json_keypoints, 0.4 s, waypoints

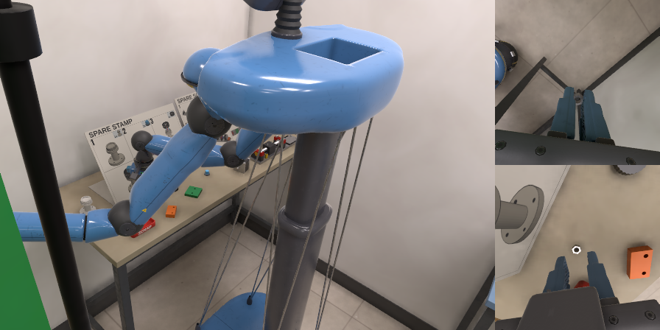R 474 143 908, 0 0 -100, -74 -67 0, 27. L 393 661 901, 5 0 -100, 81 59 4, 12. Base. Camera -511 822 1782, 51 -68 -53, -76 -64 8
{"right": {"points": [474.5, 142.9, 1028.4, 491.8, 158.6, 908.4, 457.1, 126.8, 908.5]}, "left": {"points": [387.1, 661.3, 1020.5, 406.3, 670.9, 901.3, 380.3, 651.9, 900.0]}, "base": [0.0, 0.0, 0.000]}

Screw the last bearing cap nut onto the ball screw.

{"right": {"points": [474.6, 144.2, 984.3, 490.4, 161.1, 864.2, 458.5, 126.4, 864.4]}, "left": {"points": [387.2, 661.9, 1020.1, 401.5, 667.8, 900.6, 385.4, 656.1, 899.8]}, "base": [0.0, -0.1, 0.000]}
